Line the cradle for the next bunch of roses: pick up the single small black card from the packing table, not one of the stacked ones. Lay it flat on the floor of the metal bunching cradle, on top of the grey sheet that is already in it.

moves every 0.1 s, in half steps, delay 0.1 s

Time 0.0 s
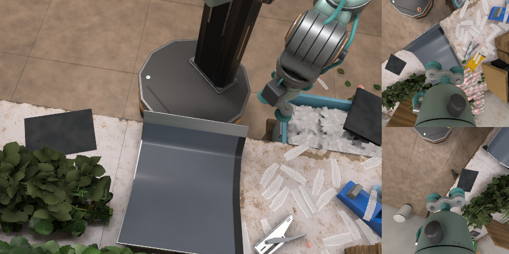C563 R439644412499600500562500421040e469589485 L555644337500600500562500422040e546576411

hold
L498500502
L494500501
L486502502500502500500
L477504503
L469508506500502500500
L461510507500504500500
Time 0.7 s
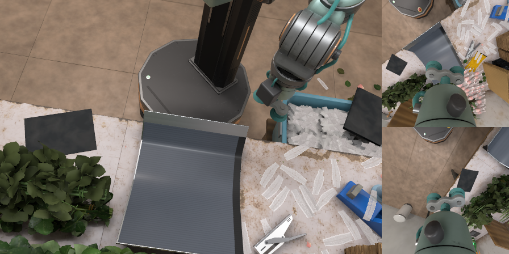C563 R440644412499600500562500421040e469589485 L552645337500600500561500421040e544577412

L453514508500504500500
L444516509500504500500
L438518513500506500500
L432518514500506500500
L426520515500506502500
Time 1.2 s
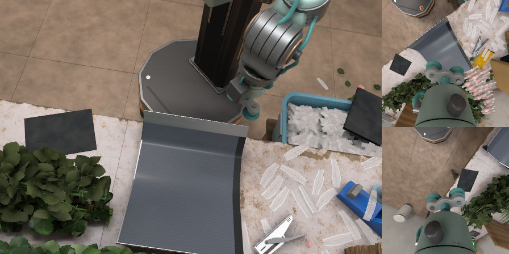C563 R440644412499600500562500421040e469589485 L538649340501600500558500418040e538578415

L422522515500508502500
L417526516500508500500
L413528516500508500500
L409532517500508502500
L407536519500508502500
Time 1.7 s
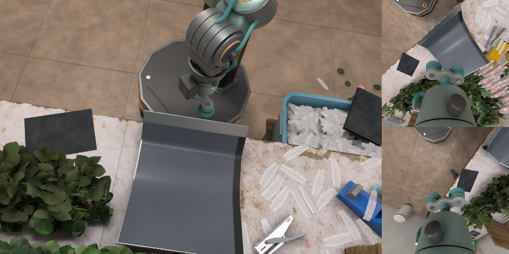C563 R439644412499600500562500421040e469589485 L516656344501600500552500415040e529581416

L407538521500508500500
L407540519500510500500
L405544521500510502500
L403546520500510502500
L403548520500510502500
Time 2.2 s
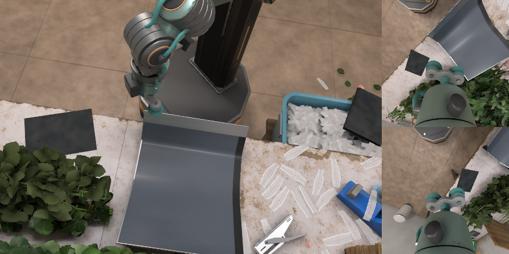C563 R439644412499600500562500421040e469589485 L491666349501600500545500411040e519588415

L405552521500510502500
L409556523500508502500
L410558523500508502500
L413560522500510500500
L415564520500510500500
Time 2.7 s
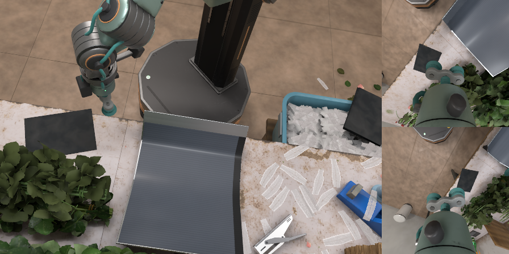C563 R439644412499600500562500421040e469589485 L467681355500600500537500407040e508599411

L419568516500508502500
L424572515500508502500
L432572514500510502500
L440574515498510502500
L448574516498508502500
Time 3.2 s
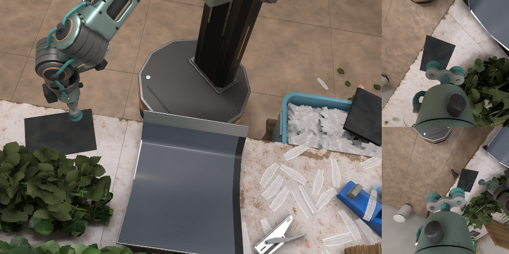C563 R439644412499600500562500421040e469589485 L447699360501600501529500404040e497615407

L454574514500506502500
L462572511500506500500
L471574507500506500500
L477570505500506502500
L479562506
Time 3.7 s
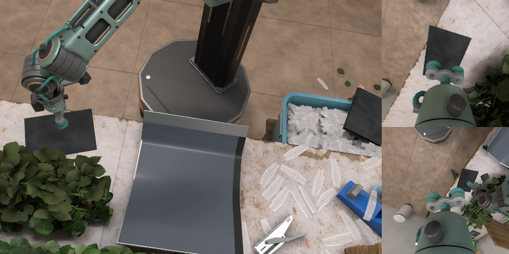C563 R439644412499600500562500421040e469589485 L436719363501600501524501403040e491631404

L483554506
L489550505
L494544501498500500500
L498536500
L498524500
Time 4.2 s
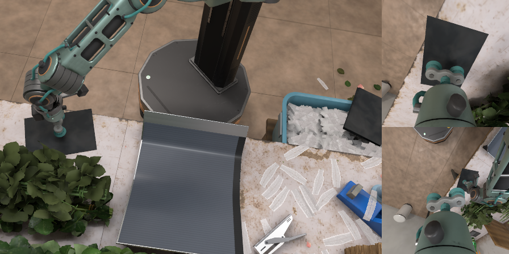C563 R439644412499600500562500421040e469589485 L433732364500600500523500403040e489641402

L498516500
hold
hold
L500500500
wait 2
L500502498
L500506496
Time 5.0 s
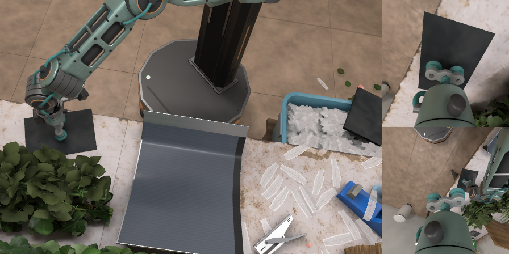C563 R439644412499600500562500421040e469589485 L433735364500600500523500403040e489643402

L501510494
L501510494
L501510494
L500510496500500500460
L500510496
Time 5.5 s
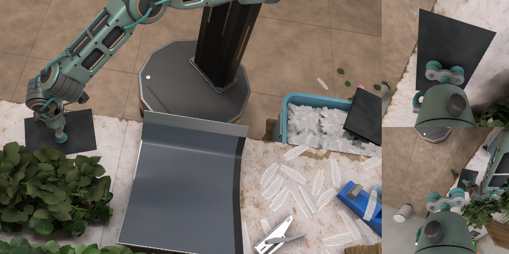C563 R439644412499600500562500421040e469589485 L433738362500600500523500403040e489646400

L498510498
L498508500
L500508502
L500506502
L500506500
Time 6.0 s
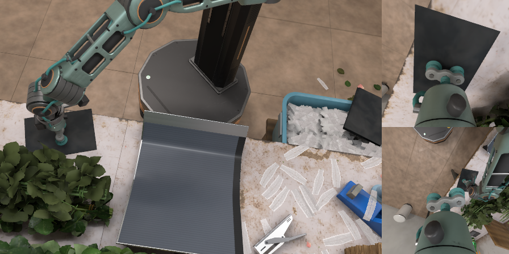C563 R439644412499600500562500421040e469589485 L433740362500600500523500403000e489648400

L500504500
L500506500
L500506500
L500508500
L500500500
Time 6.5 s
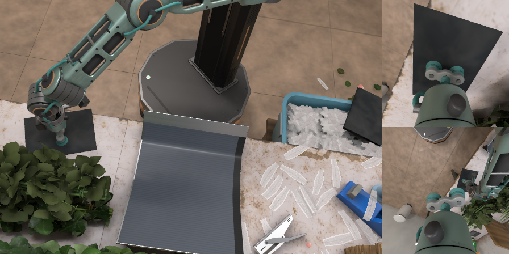C563 R440643412499600500562500421040e469589485 L433741362500600500523500403000e489649399

hold
hold
hold
hold
hold
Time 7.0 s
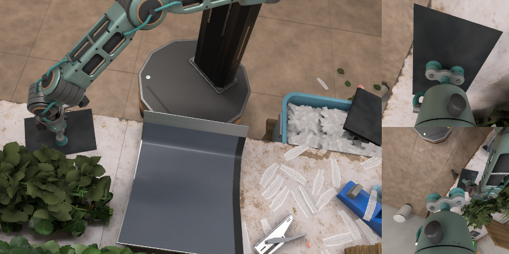C563 R439644412499600500562500421040e469589485 L433741362500600500523500403000e489649400

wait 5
L500496500
L500492500
L500486500
L502480500
L502474500
L504468500500502500500
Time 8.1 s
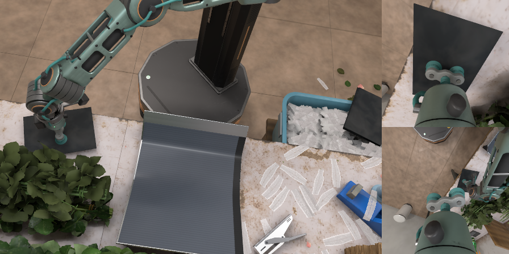C563 R439644412499600500562500421040e469589485 L433737362500600500523500403000e489645400

L506464499
L511458495500502500500
L517452494500504500500
L523448495500506500500
L529450493502506498500
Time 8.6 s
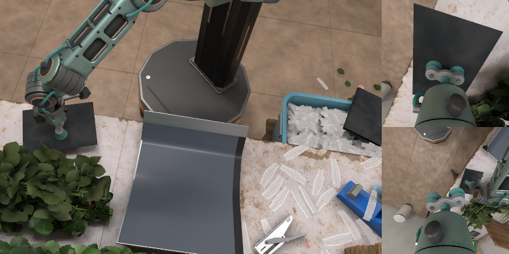C563 R439644412499600500562500421040e469589485 L436726361500600499519500402000e491634402

L537452492502506498500
L546452489500508500500
L552454488500510500500
L560458489500510498500
L566464488500508498500
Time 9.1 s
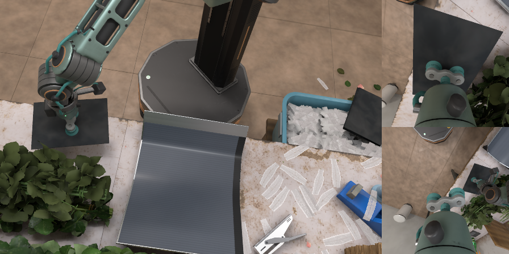C563 R439644412499600500562500421040e469589485 L449714358500600500512500401000e494621406

L568470484500508500500
L571476482500510500500
L575480481500510498500
L577484481500510498500
L577490481500510498500
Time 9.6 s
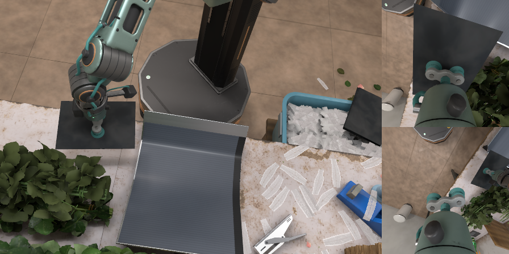C563 R439644412499600500562500421040e469589485 L468707354500600500503500400000e499612409

L577494483500510498500
L577498483500510500500
L579502481500510500500
L579506479500508498500e505500489
L577510479500508498500
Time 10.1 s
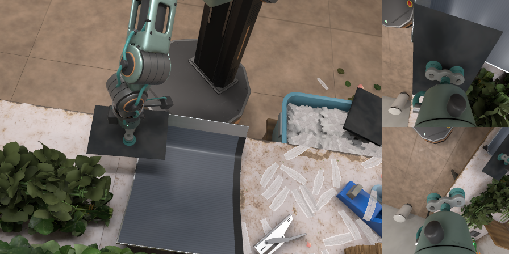C563 R440644412499600500562500421040e469589485 L489707349500600500494500400000e501609407

L573512481500510498500
L571514480500510500500
L569516482
L566520486
L562524485
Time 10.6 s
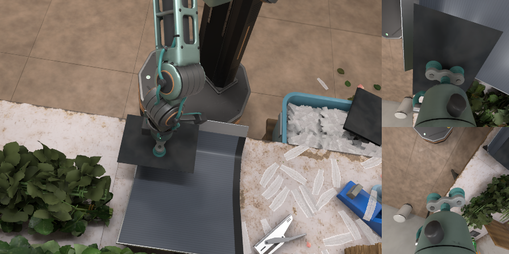C563 R439644412499600500562500421040e469589485 L506711344499600500488500401000e503610402

L556530487
L548532486
L544536487
L538538489
L529536491
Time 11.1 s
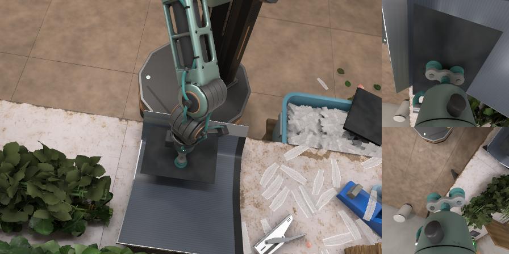C563 R439644412499600500562500421040e469589485 L520720340500600500488500401000e506615392

L519534494
L514532498
L510526499
L508520501
L504514500
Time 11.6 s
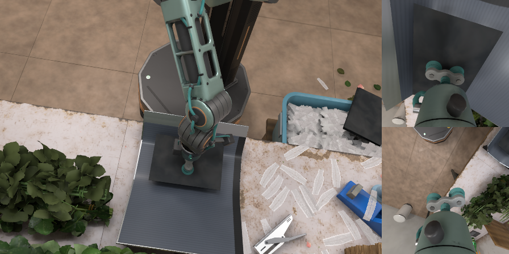C563 R439644412499600500562500421040e469589485 L524728339500600500488500401000e507620388

L502508500
L500504500
hold
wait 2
L500502500
L500506500
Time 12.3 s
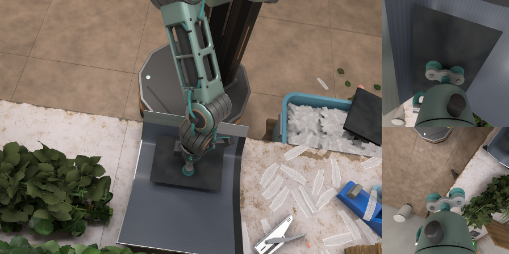C563 R439644412499600500562500421040e469589485 L524729339500600500488500401000e506621387

L498510500
L498510500
L498512500
L498512500
L498510500
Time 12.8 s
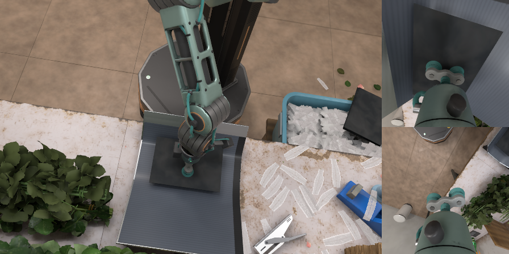C563 R439644412499600500562500421040e469589485 L524732339500600500488500401000e506623386

L498508498
L498508498
L500510500
L500510502
L500508500
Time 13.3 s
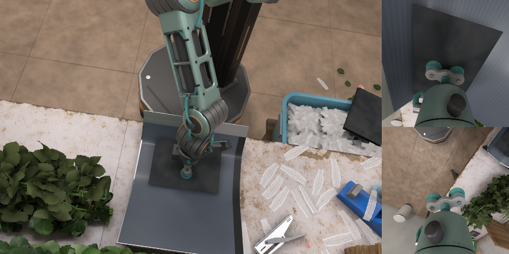C563 R439644412499600500562500421040e469589485 L523735339500600500488500401000e506625385

L500506500e494510501
L500504502
L500504502
L500506502
hold
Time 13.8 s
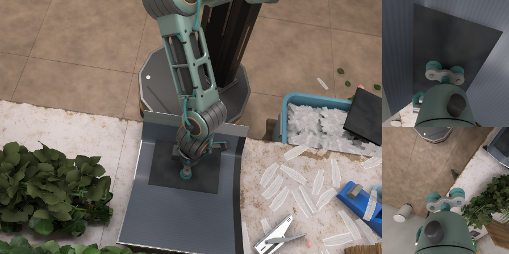C563 R439644412499600500562500421040e469589485 L523736339500600500488500401000e505627385

L500506500
L500506500
L500498500
L500498502
hold
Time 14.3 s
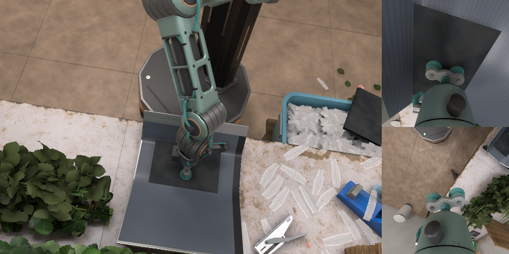C563 R439644412499600500562500421040e469589485 L523736339500600500488500401000e505627385

hold
hold
hold
L500500500500500500530
hold
hold
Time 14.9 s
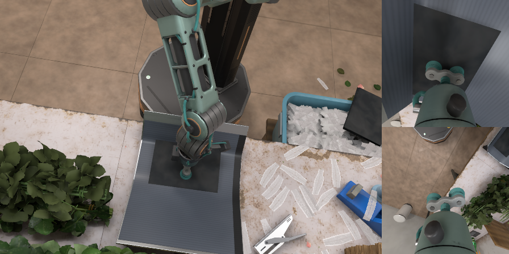C563 R439644412499600500562500421040e469589485 L523737339500600500488500401000e505627385

hold
hold
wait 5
L500494500
L500488500
L502480500
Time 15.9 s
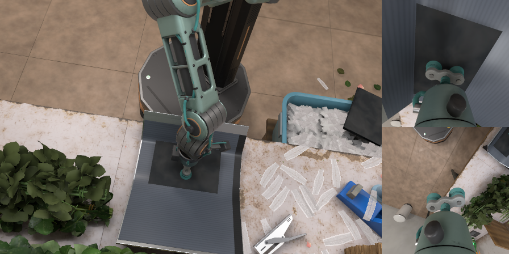C563 R439644412499600500562500421040e469589485 L523736339500600500488500401040e505626385

L502470502
L500460502
L502454500
L504446500
L506442501
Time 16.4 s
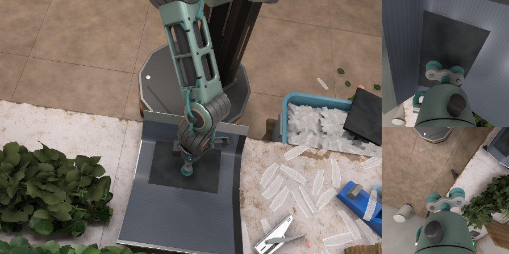C563 R439644412499600500562500421040e469589485 L523726339500600500488500401040e507618389

L508436501
L510430501
L512426499
L516426498
L522424499
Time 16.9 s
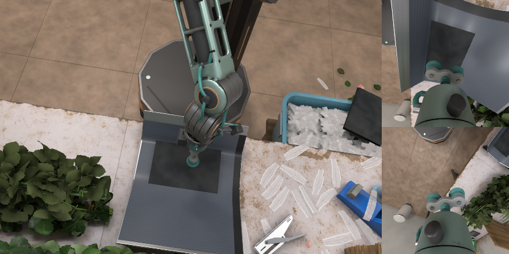C563 R439644412499600500562500421040e469589485 L526708339500600500488500401040e511606395

L530424500
L536426502e521462523
L542428503
L546432502
L550438500
